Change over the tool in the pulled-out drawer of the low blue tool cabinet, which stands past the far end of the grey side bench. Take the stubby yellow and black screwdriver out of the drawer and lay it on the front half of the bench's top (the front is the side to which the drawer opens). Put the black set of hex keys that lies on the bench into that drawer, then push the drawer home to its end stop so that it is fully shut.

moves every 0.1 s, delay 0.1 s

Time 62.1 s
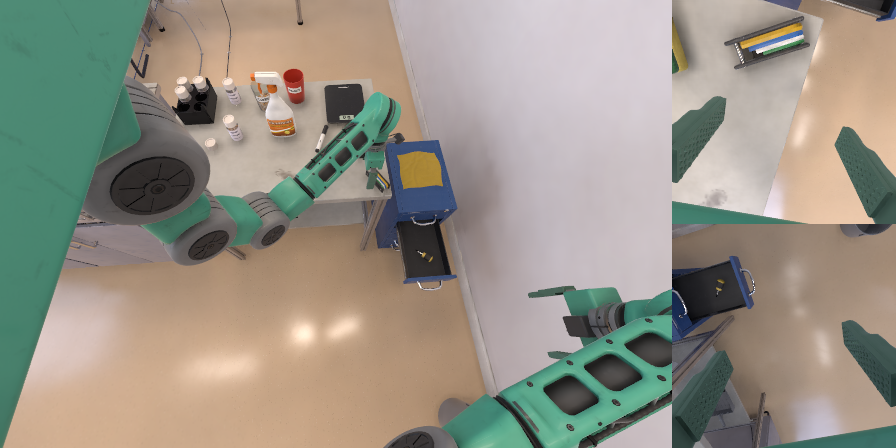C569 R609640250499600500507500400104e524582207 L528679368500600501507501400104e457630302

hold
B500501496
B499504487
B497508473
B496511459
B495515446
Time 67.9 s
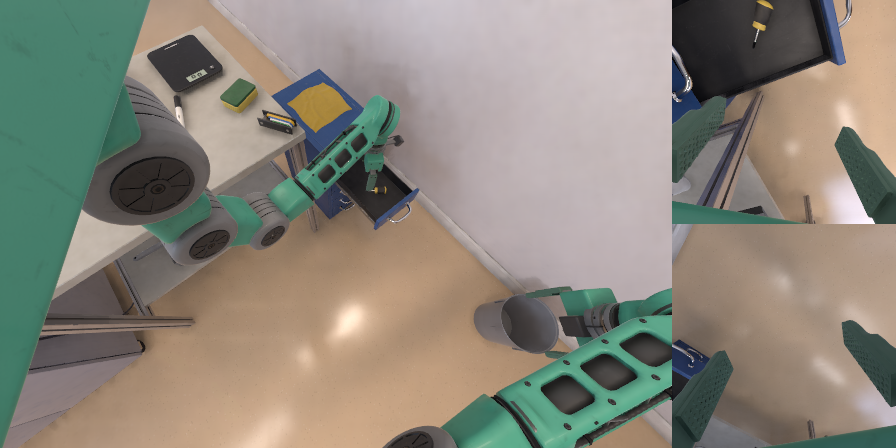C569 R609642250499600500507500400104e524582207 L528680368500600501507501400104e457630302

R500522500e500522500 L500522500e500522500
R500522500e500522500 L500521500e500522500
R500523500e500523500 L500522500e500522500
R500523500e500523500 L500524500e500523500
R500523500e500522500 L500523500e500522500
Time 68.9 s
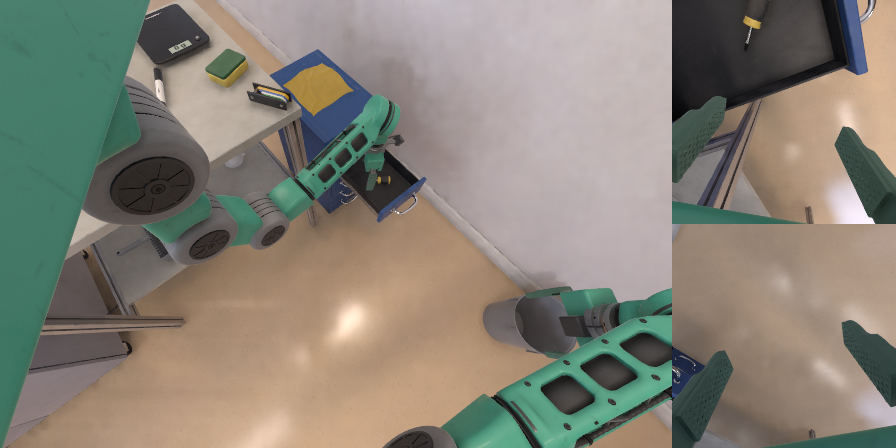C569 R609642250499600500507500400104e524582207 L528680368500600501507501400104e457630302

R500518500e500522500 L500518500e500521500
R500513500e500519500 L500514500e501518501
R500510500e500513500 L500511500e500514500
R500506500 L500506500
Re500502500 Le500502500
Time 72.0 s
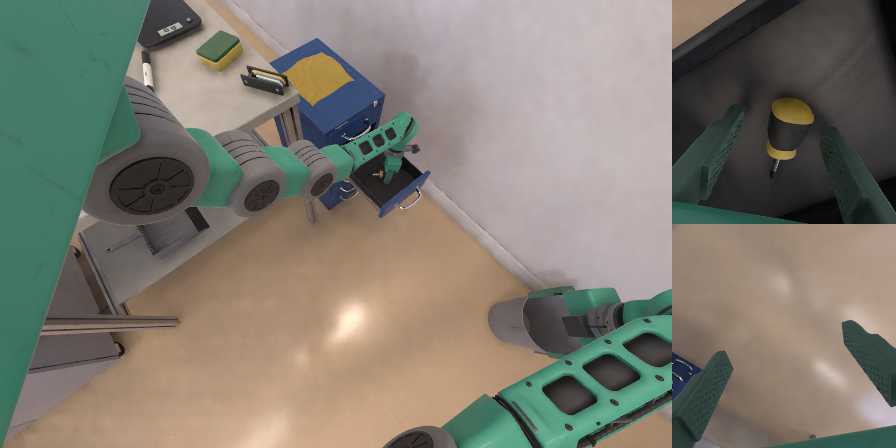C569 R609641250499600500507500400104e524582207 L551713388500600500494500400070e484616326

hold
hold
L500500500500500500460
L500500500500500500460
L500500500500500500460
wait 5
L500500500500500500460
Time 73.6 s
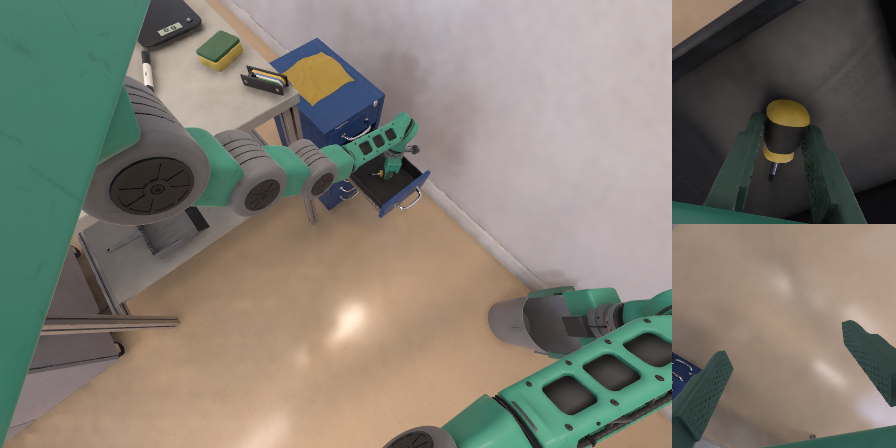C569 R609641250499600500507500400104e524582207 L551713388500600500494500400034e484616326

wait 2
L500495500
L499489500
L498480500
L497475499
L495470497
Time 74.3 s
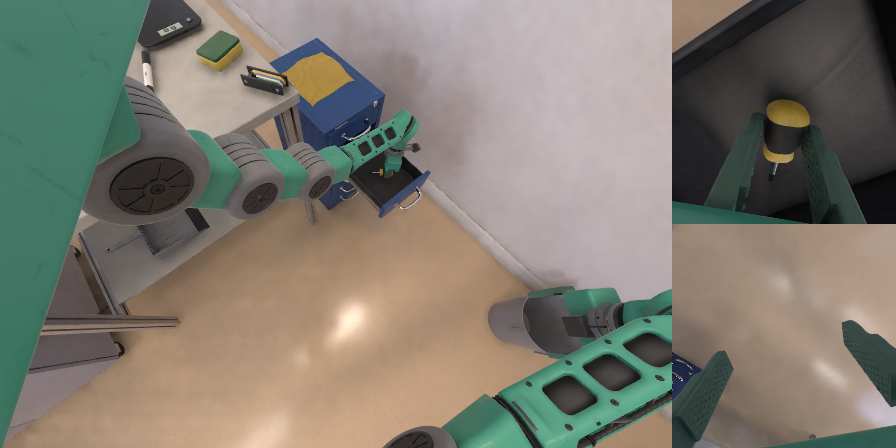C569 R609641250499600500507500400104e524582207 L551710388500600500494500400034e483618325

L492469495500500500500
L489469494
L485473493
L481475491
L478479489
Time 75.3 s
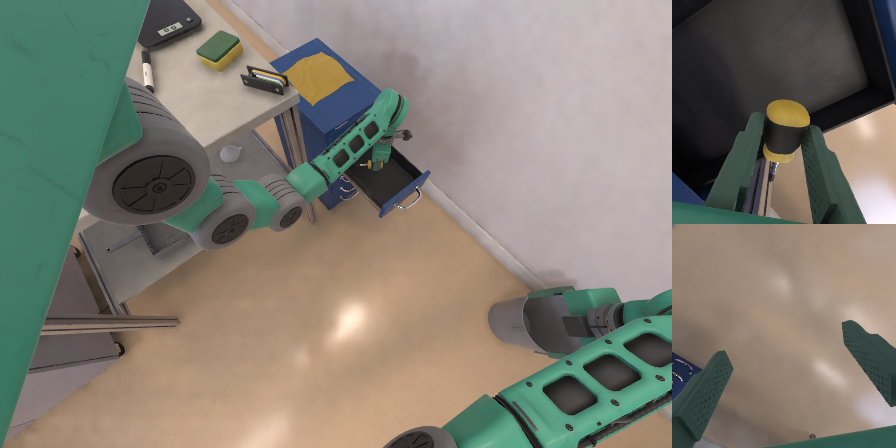C569 R609641250499600500507500400104e524582207 L535686380501600501494501400034e466627311

L489498496
hold
hold
hold
hold
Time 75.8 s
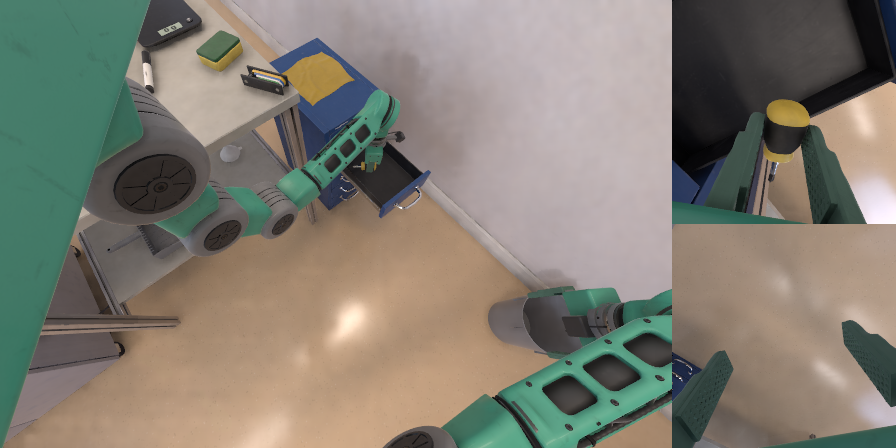C569 R609641250499600500507500400104e524582207 L530685378501600501494501400034e462629308

hold
R500500500 L500499499
R500497500 L500496500
R500493500e500494500 L500493500e500494500
R501489500e500489500 L500489501e500489500
R500486500e500484500 L500486500e500484500
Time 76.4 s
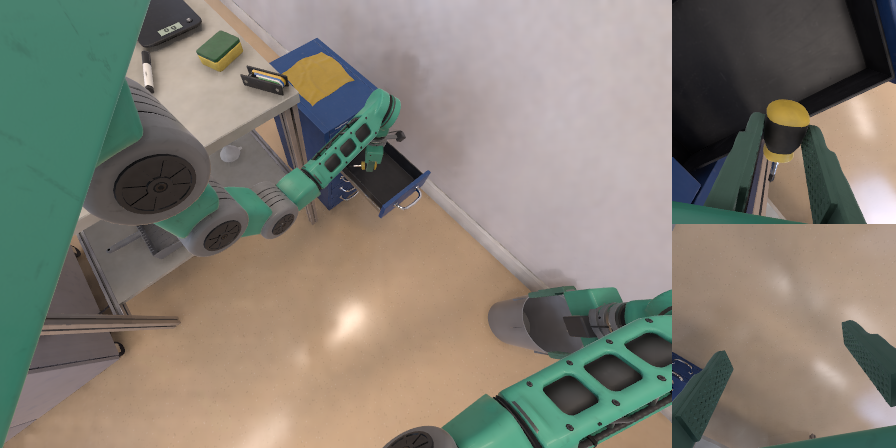C569 R609640250499600500507500400104e524582207 L530684377501600501494501400034e462629308

R500484500e500482500 L500483500e500482500
R500479500e500479500 L500479500e500479500
R500476500e500477500 L500476500e500477500
R500473501e500476500 L500473500e500475500
R500470501e500475500 L500470500e501474501
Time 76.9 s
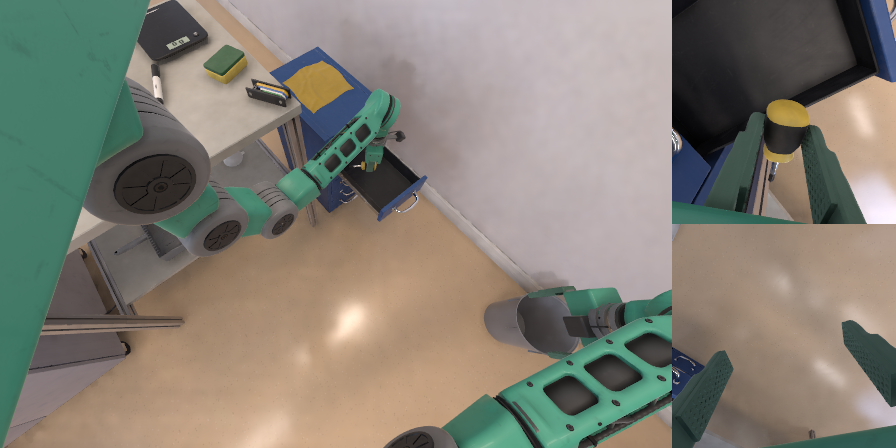C569 R609640250499600500507500400104e524582207 L530685378501600501494501400034e462629308

R500472500e500475500 L500471500e501475501
R500474500e500475500 L500474500e501476501
R500475499e500475500 L500475500e500475500
R500475500e500475500 L500475500e500475500
R500476500e500476500 L500476500e500476500
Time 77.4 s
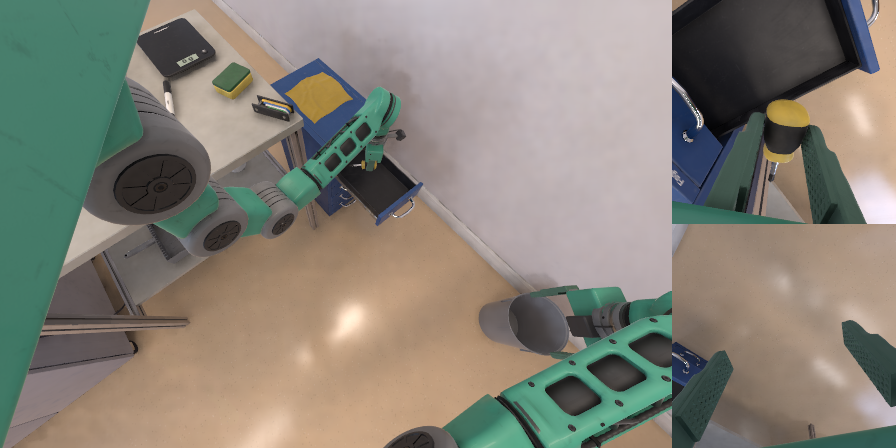C569 R609639250499600500507500400104e524582207 L530683377501600501494501400034e462628308

R500477500e500476500 L500476500e500476500
R500476500e500476500 L500475500e500476501
R500477500e500476500 L500477500e500476500
R500476500e500476500 L500477500e500476500
R500476500e500476500 L500476500e500476501
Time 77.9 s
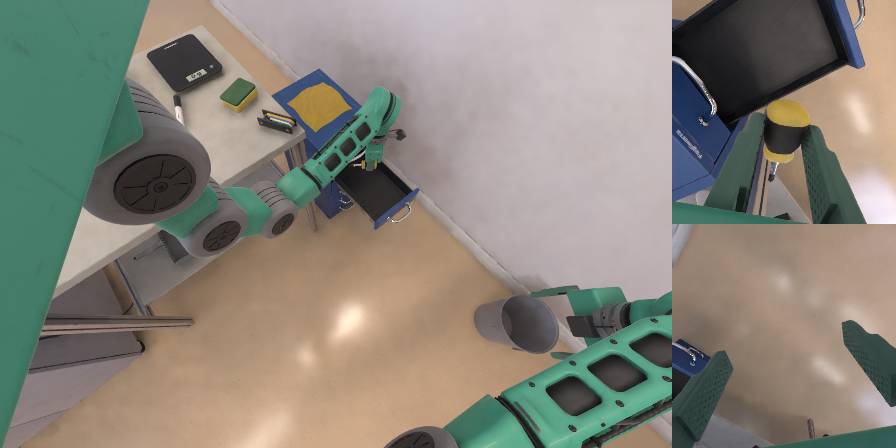C569 R609639250499600500507500400104e524582207 L530683377501600501494501400034e462628308

R500477500e500476500 L500475501e500476501
R500476500e500476500 L500475500e500476500
R500477500e500476500 L500476500e500476500
R500476500e500476500 L500476500e500476500
R500477500e500476500 L500477500e500476500
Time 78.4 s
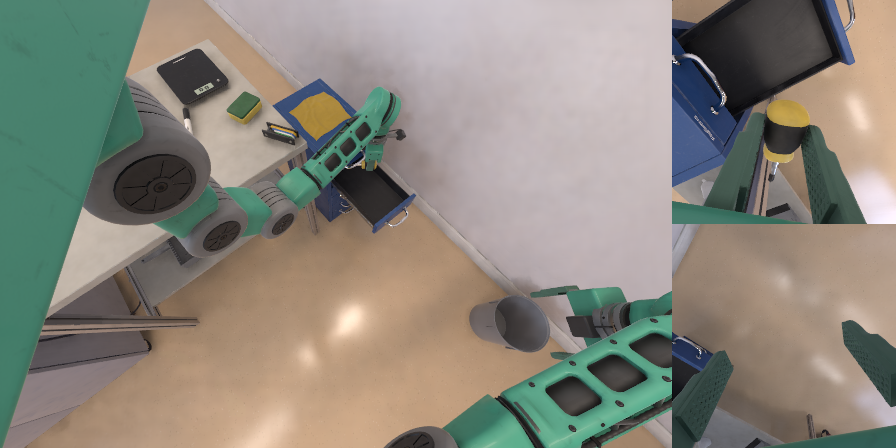C569 R609639250499600500507500400104e524582207 L530683377501600501494501400034e462628308

R500475500e500476500 L500475501e500476501
R500477500e500476500 L500477500e500476500
R500476500e500476500 L500476500e500476500
R500476500e500476500 L500476500e500476500
R500476500e500477500 L500476500e500476500
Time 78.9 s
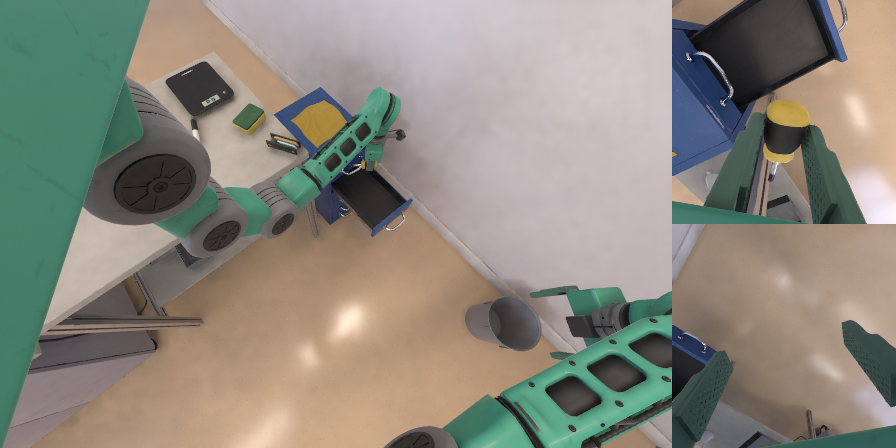C569 R609639250499600500507500400104e524582207 L530683378501600501494501400034e462629308

R500477501e500477500 L500477500e500476500
R500477500e500476500 L500476500e500477500
R500477500e500476500 L500476500e500477500
R500477500e500477500 L500477500e500476500
R500476500e500477500 L500476500e500476500
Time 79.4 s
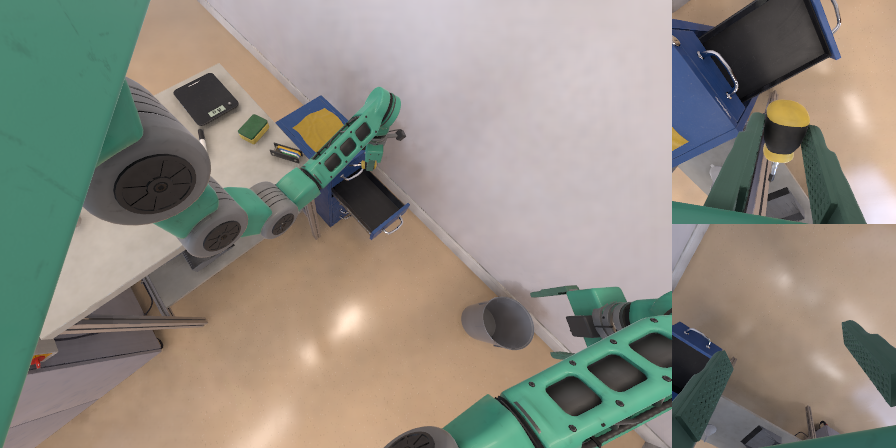C569 R609639250499600500507500400104e524582207 L530683378501600501494501400034e462629308

R500476500e500476500 L500477500e500477500
R500476500e500476500 L501476500e500476500
R500478500e500476500 L500477500e500476500
R500476500e500476500 L500475500e500476500
R500476500e500476500 L500476500e500476500
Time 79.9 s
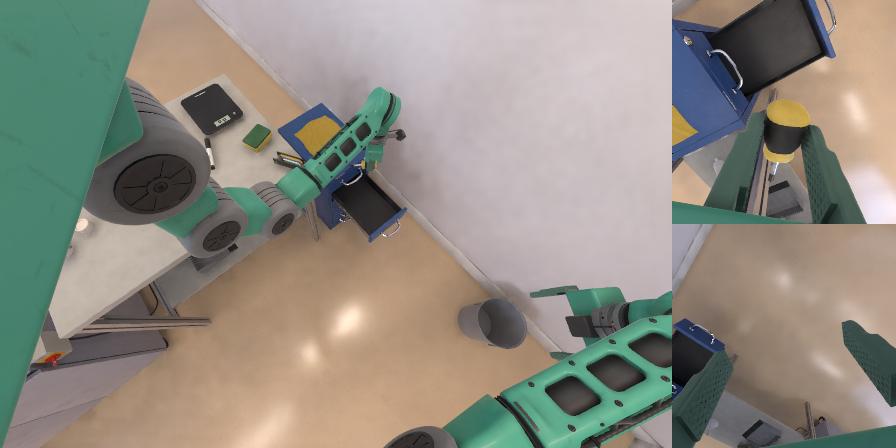C569 R609639250499600500507500400104e524582207 L530683378501600501494501400034e462628308

R500476500e500476500 L500476501e500476501
R500478500e500476500 L500478500e500476500
R500481500e500476500 L500480500e500476500
R500485500e500481500 L500484500e500480500
R500488500e500486500 L500489500e500486500
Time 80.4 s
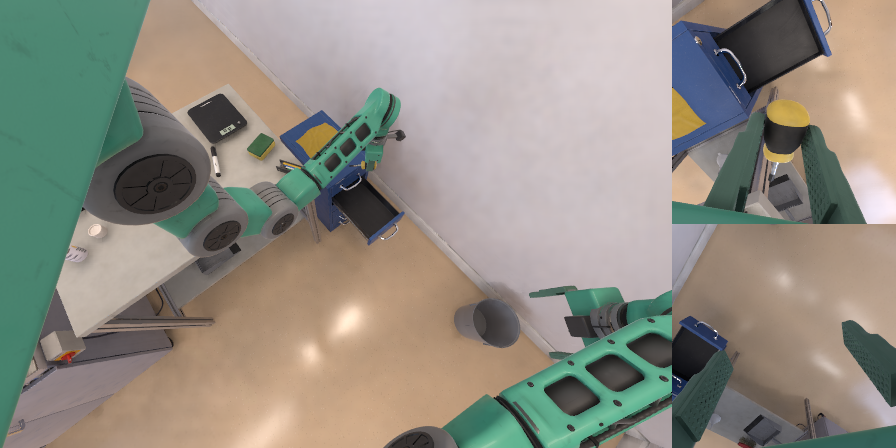C569 R609640250499600500507500400104e524582207 L530684378501600501494501400034e462629308

R500492500 L500492500
hold
hold
hold
L495498500
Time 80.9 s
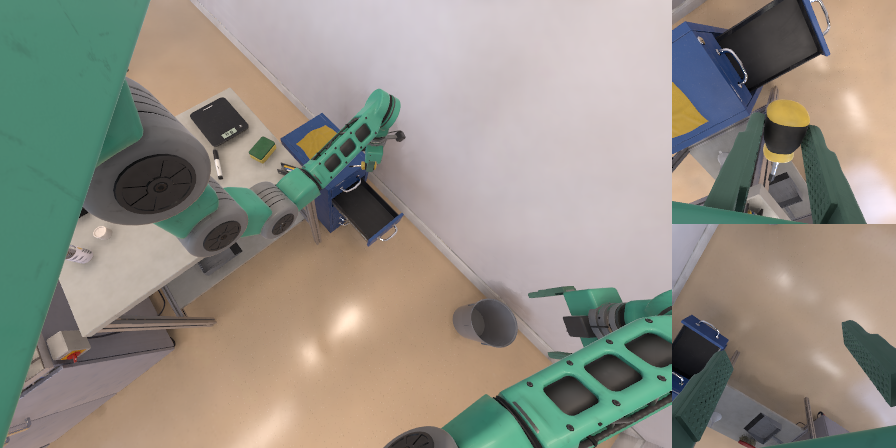C569 R609640250499600500507500400104e524582207 L530684378501600501494501400034e462629308

L489498499
L482497498
L477497498
L470496498
L464496498
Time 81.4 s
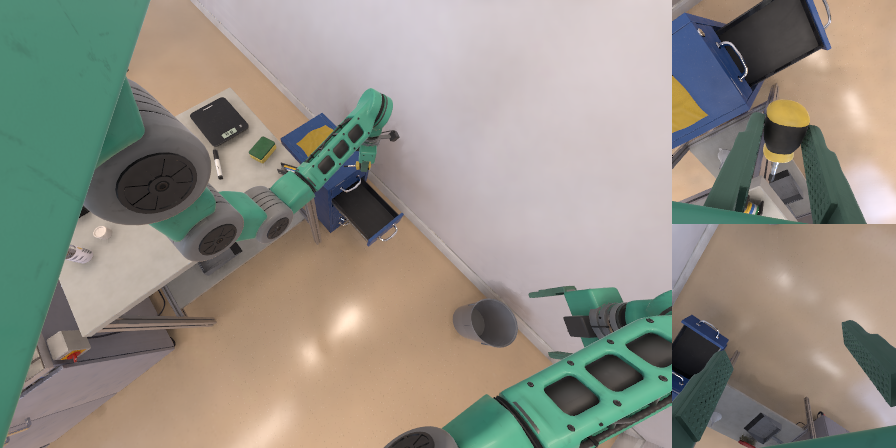C569 R609640250499600500507500400104e524582207 L524683377501600501494501400034e458629305

L459496498
L455496498
L452496498
L452495497
L452496497
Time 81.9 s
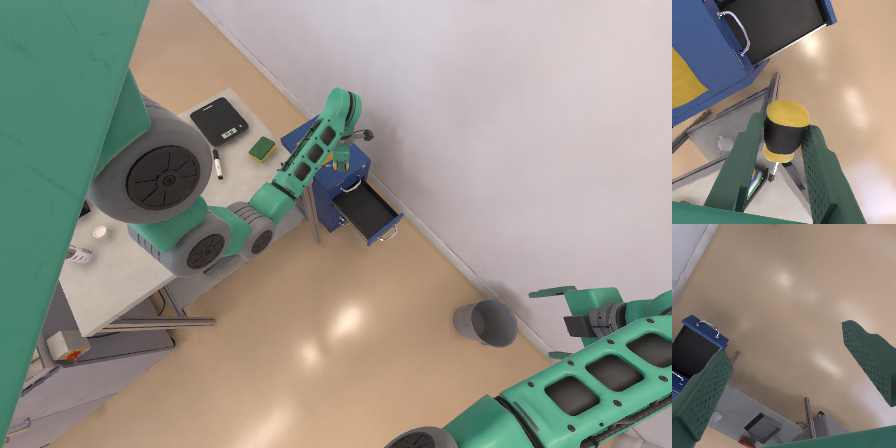C569 R609640250499600500507500400104e524582207 L504681376501600501494501400034e449631295

L452497498
L452497498
L452497498
L451498497
L452499497
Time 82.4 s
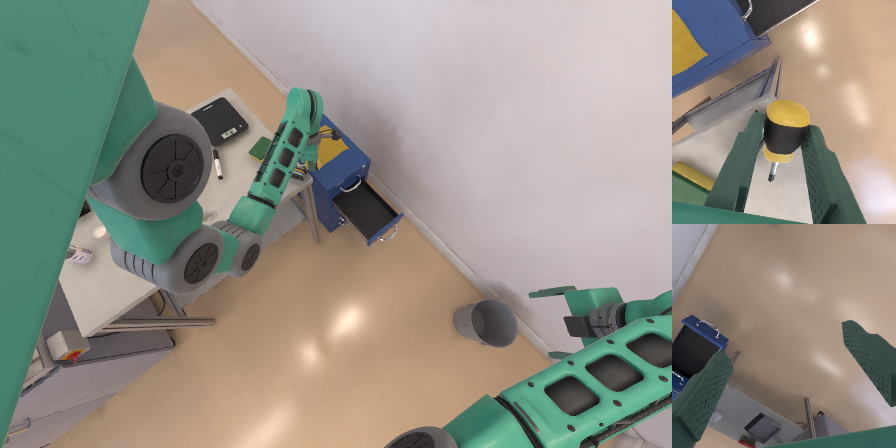C569 R609640250499600500507500400104e524582207 L480680374501600501494501400034e443630285

L452499498
L452500499
L452502499
L452504498
L452506498
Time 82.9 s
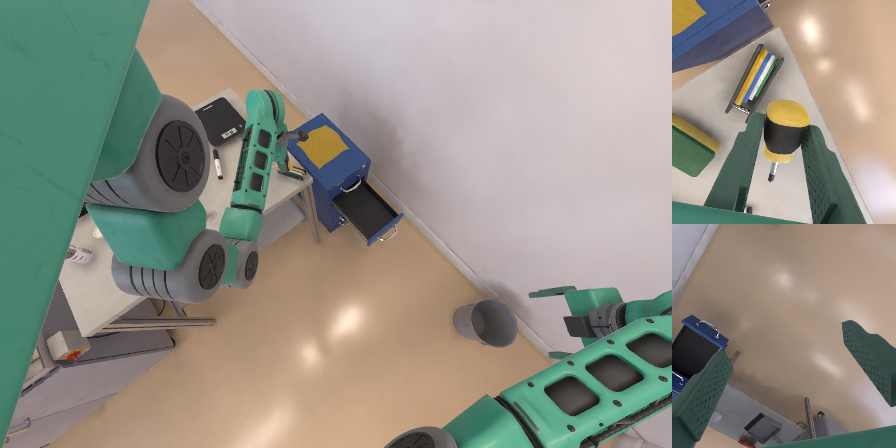C569 R609640250499600500507500400104e524582207 L456680373501600501494501400034e444629277

L453509498499500501500
L456513498
L460517499
L468522499
L476526500
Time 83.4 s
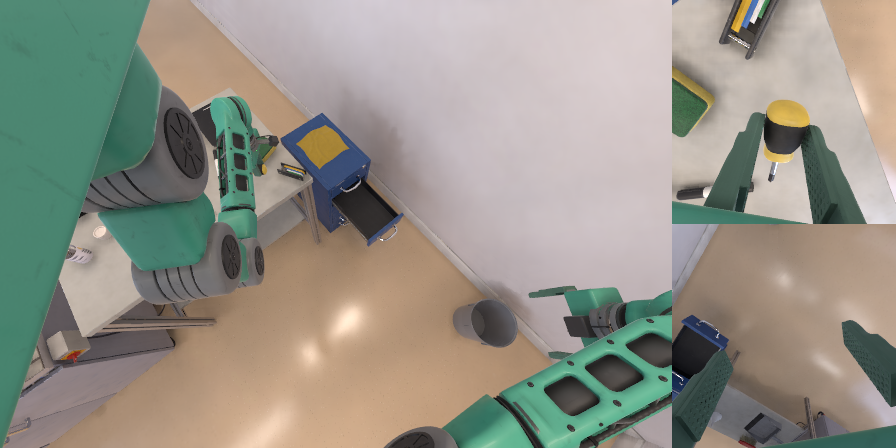C569 R609640250499600500507500400104e524582207 L434685372501600500494500400034e448629277

L485527500
L491525501
L495522500
L498519500
L499514500
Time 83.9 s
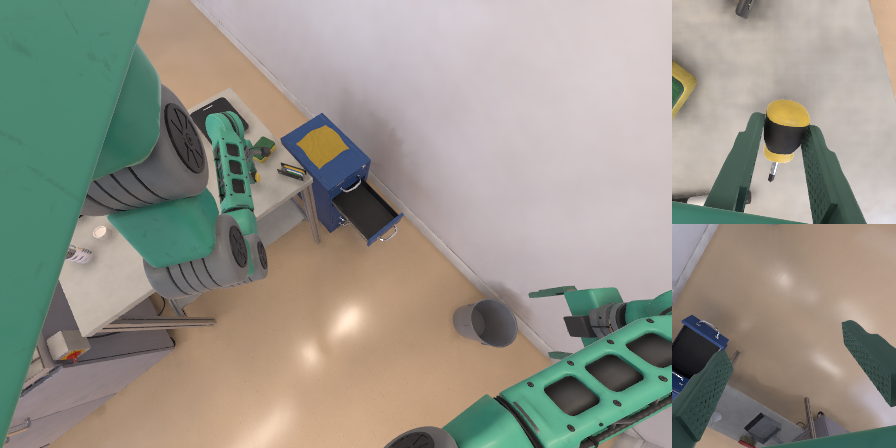C569 R609640250499600500507500400104e524582207 L426698372501600500494500400034e449631279

L500510500
L500505500
hold
hold
L500500500
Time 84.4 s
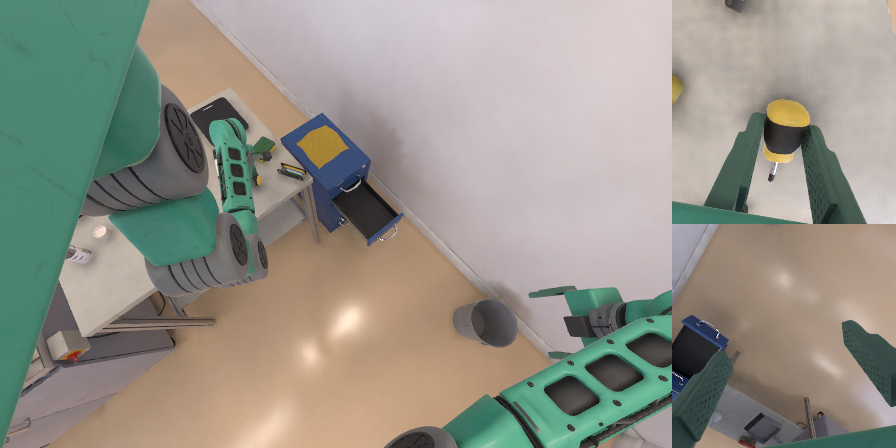C569 R609640250499600500507500400104e524582207 L426702372500600500494500400034e449631279

L500501500
L500502500
L500503500
L500503500
L500503500
L500503500
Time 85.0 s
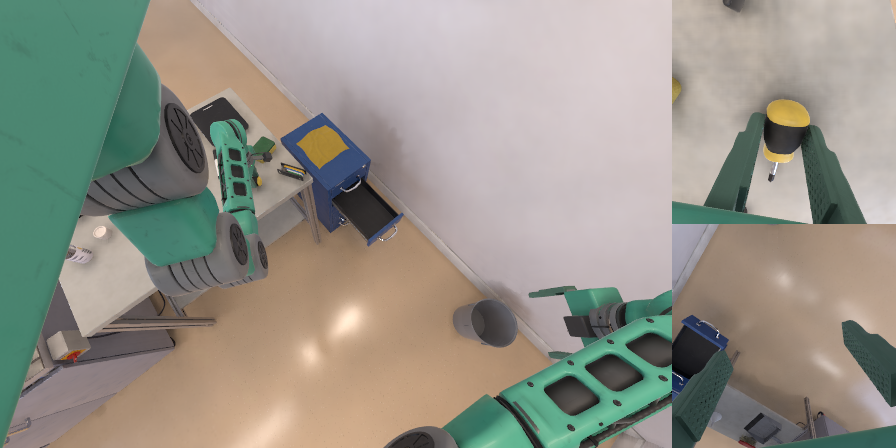C569 R609640250499600500507500400104e524582207 L426703372501600500494500400034e449631279

L500503500
L500502500
L500502500
L500502500
L500502500
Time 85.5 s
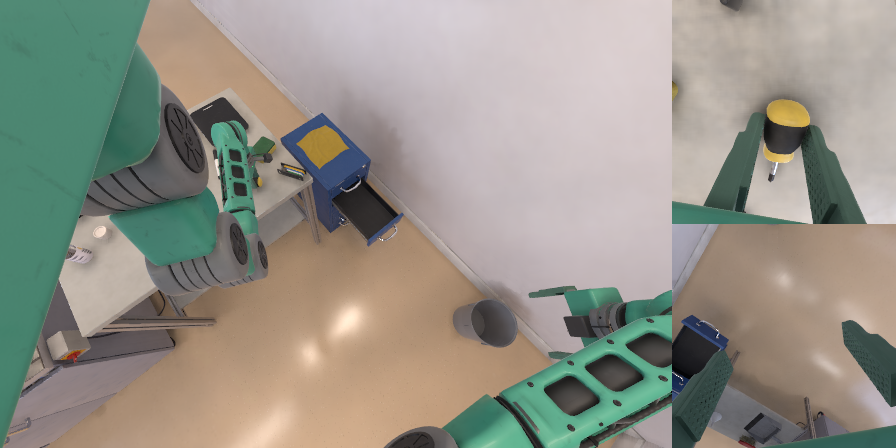C569 R609640250499600500507500400104e524582207 L426705372500600500494500400034e449631279

L500500500
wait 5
L499500500500500500536
hold
hold
hold
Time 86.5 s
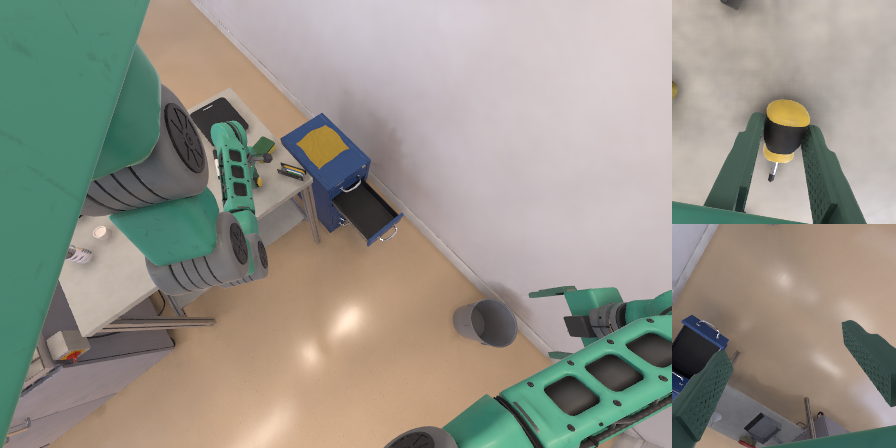C569 R609640250499600500507500400104e524582207 L426705372501600500494500400035e449631280

hold
hold
hold
hold
hold
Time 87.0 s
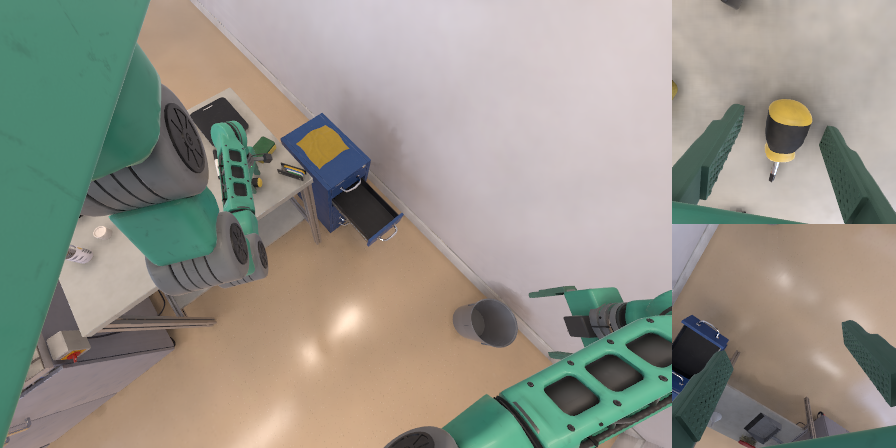C569 R609640250499600500507500400104e524582207 L426705372500600500494500400070e449631280

hold
L500496500
L500491500
L500484500
L501480500
L503474501
L505472501
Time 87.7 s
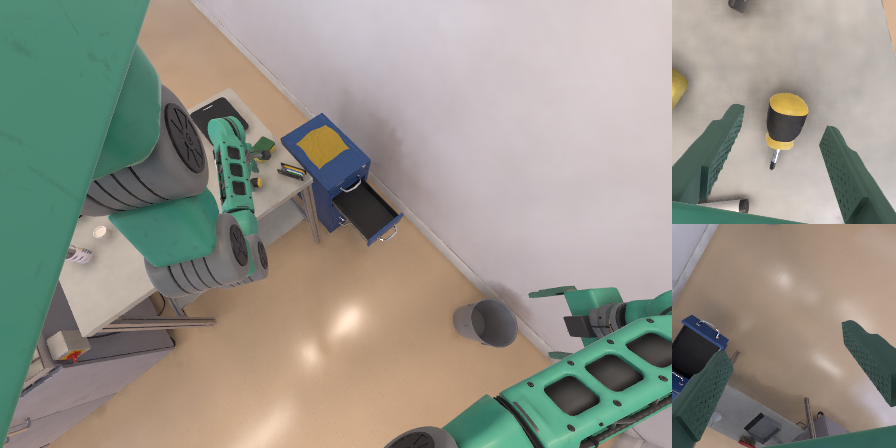C569 R609640250499600500507500400104e524582207 L426699372500600501494501400070e449631279

L509472504
L514474506500501500500
L521480508500504500500
L526486509500507500500
L528492510500509500500
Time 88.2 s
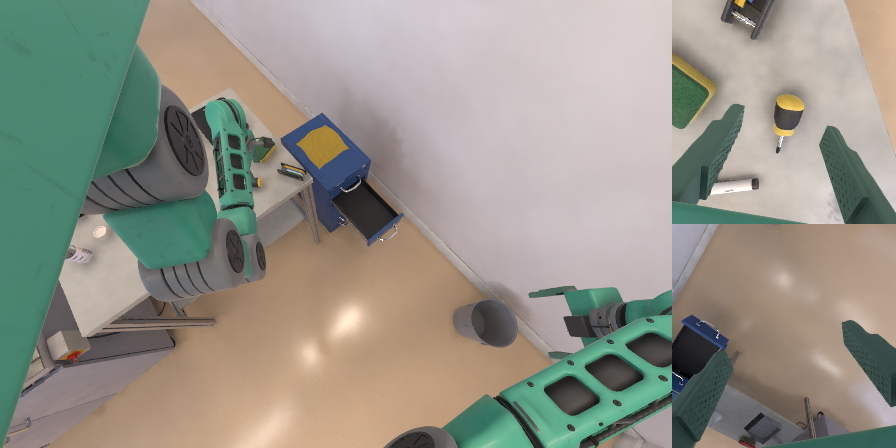C569 R609640250499600500507500400104e524582207 L432687374500600501492501400070e448630279

L529496511500511500500
L530499511500512500500
L530501511500512500500
L529503511500511499500
L528506510500509499500
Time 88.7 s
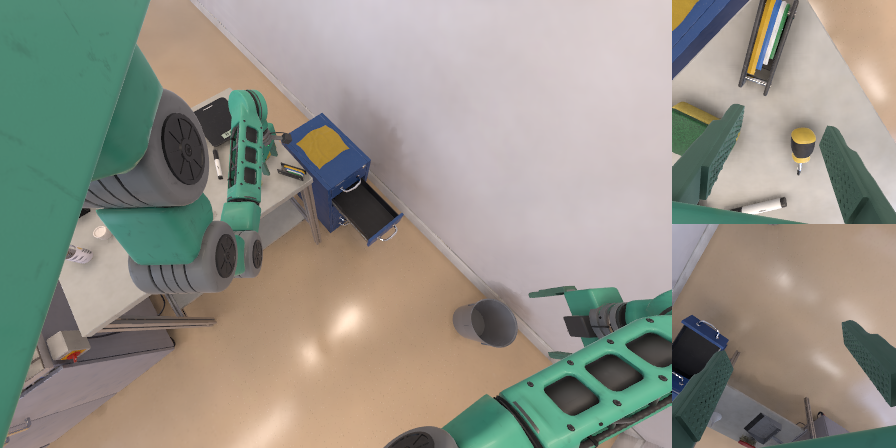C569 R609640250499600500507500400104e524582207 L446685379500600501474501403070e446630283

L526512510500506499500
L523517508
L518523506500501500500
L511526504
L506527502
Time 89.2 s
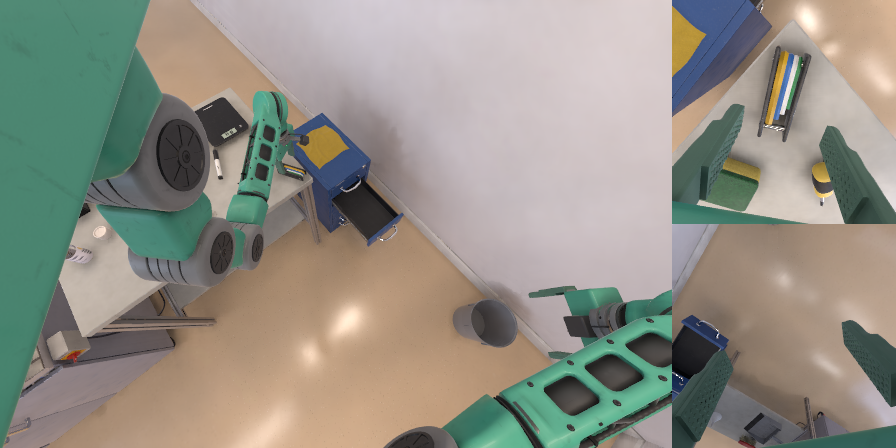C569 R609640250499600500507500400104e524582207 L458691383500600500465500406070e445631288

L502524501
L501520501
L500517500
L500512500
L500509500
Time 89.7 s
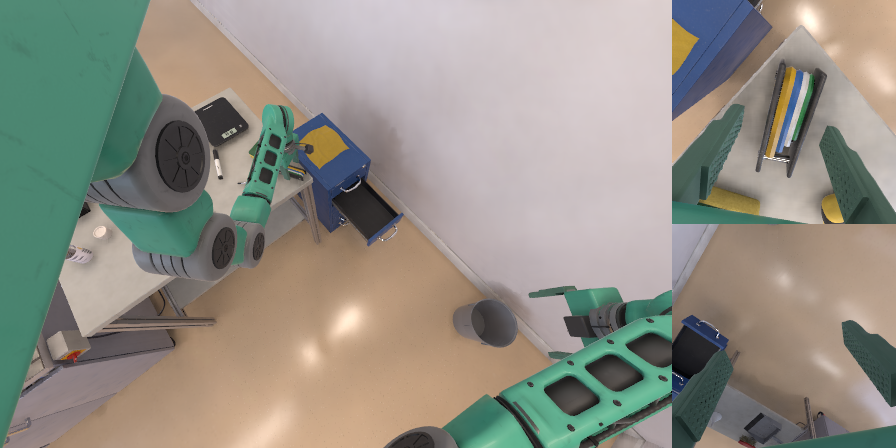C569 R609640250499600500507500400104e524582207 L460703384500600500465500406070e446632289

hold
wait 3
L500500500500500500460
L500500500500500500460
L500500500500500500460
hold
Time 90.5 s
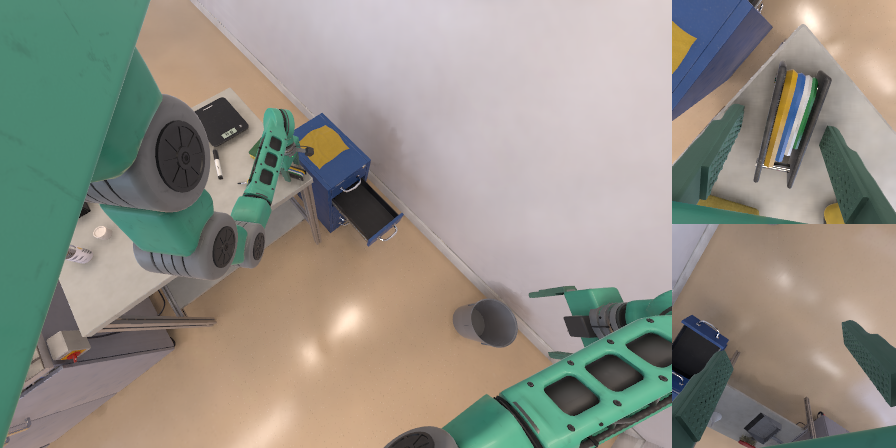C569 R609640250499600500507500400104e524582207 L460705384500600500465501406070e446632289

L500500500500500500460
L500500500500500500460
L500500500500500500460
L500500500500500500460
L500500500500500500490
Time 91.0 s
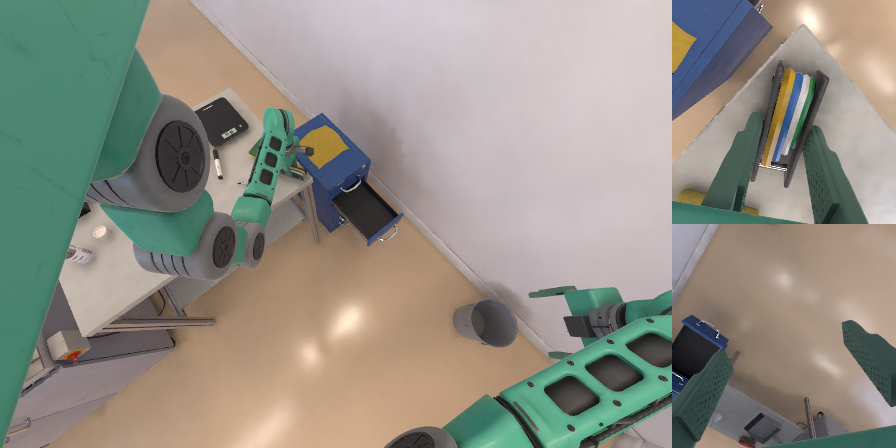C569 R609640250499600500507500400104e524582207 L460705384500600500465501406036e446632289

L500500500500500500490
L500500500500500500490
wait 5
L500494500
L501487500
L503478500
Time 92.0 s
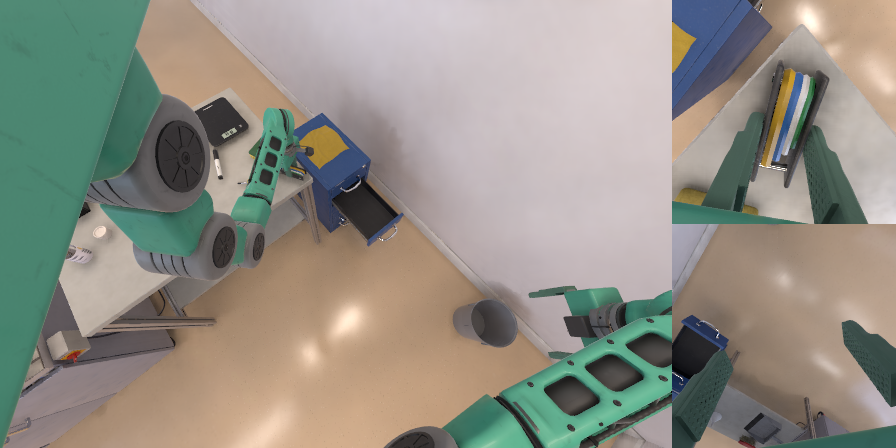C569 R609640250499600500507500400104e524582207 L460704384500600500465501406035e446632289

L507472499
L516468498
L526467496
L536473495
L543479494
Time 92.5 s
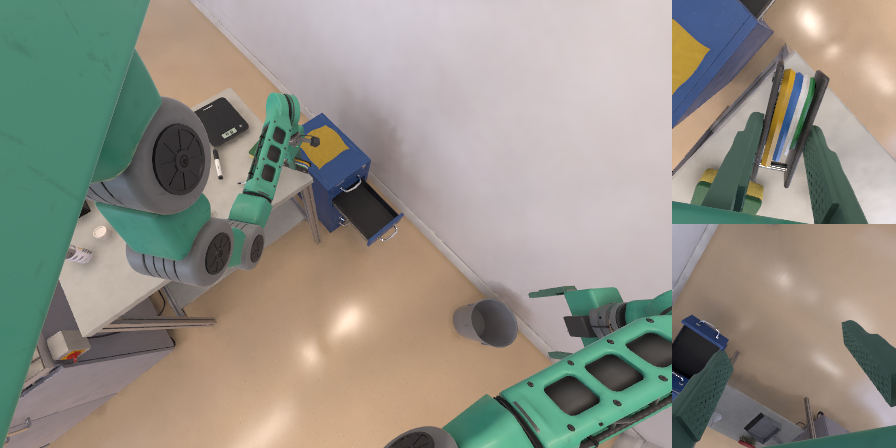C569 R609640250499600500507500400104e524582207 L468690382500600501465501406035e445631288

L546486495
L547490494
L547494494
L548495494
L548497495
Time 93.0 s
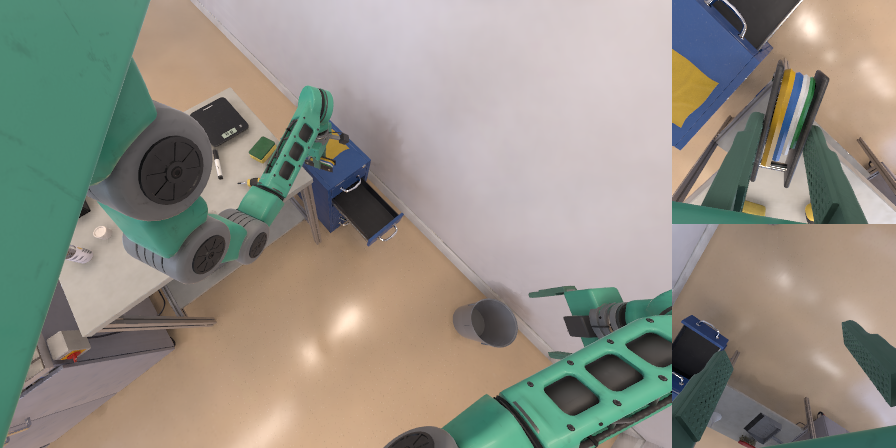C569 R609640250499600499507500400104e524582207 L490684380500600501465500406035e447631293

L549498495
L549499495
L549498495
L547499495
L545500495
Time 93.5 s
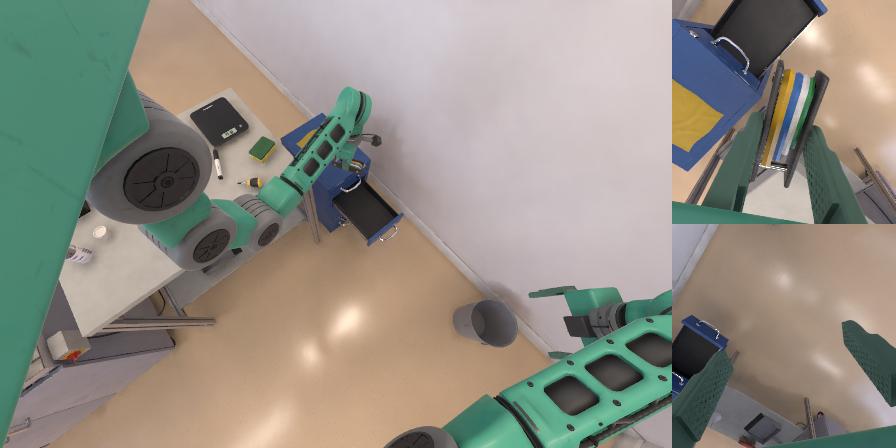C569 R609640250499600499507500400104e524582207 L515683377500600500465500406035e453630301

L540501495
L535500496
L529500497
L524501498
L518500498
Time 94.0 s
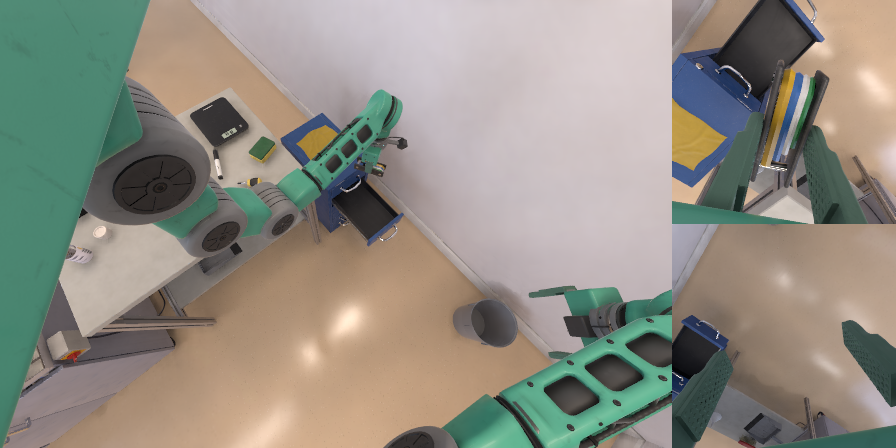C569 R609640250499600500507500400104e524582207 L532684375500600500465500406035e462628307

L513499499
L507500499
hold
hold
hold
R500501500
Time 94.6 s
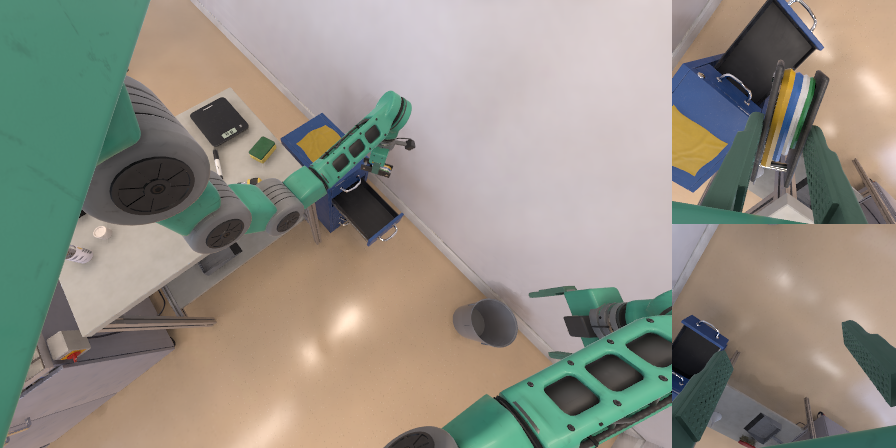C569 R609640250499600500507500400104e524582207 L537684375500600500465500406035e465628309

R500503500 L500502501
R500507500e500507500 L500506501e500506500
R500510500e500511500 L500510500e499511499
R500514500e500516500 L500513499e499516499
R500516500e500517500 L500515500e500517499
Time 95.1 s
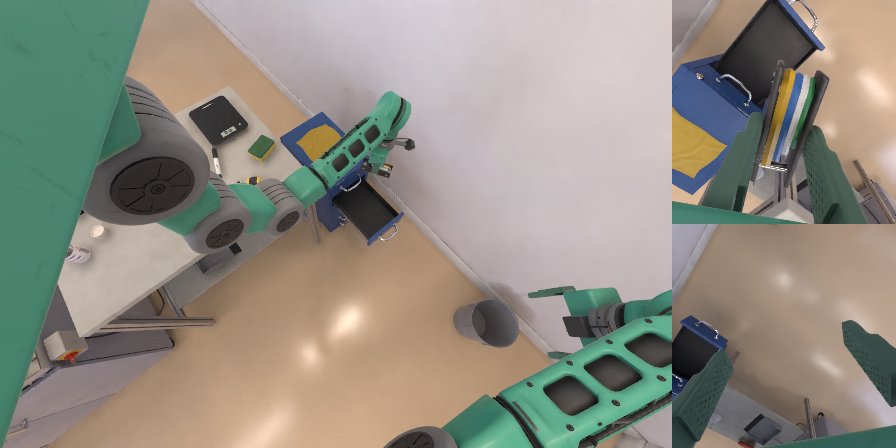C569 R609640250499600500507500400104e524582207 L537685375500600500465501406035e465627309

R500521500e500520500 L500520501e500520500
R500524500e500521500 L500523501e500521500
R500526500e500522500 L500526500e499522499
R500525500e500522500 L500524500e499522499
R500522501e500521500 L500522500e499521499
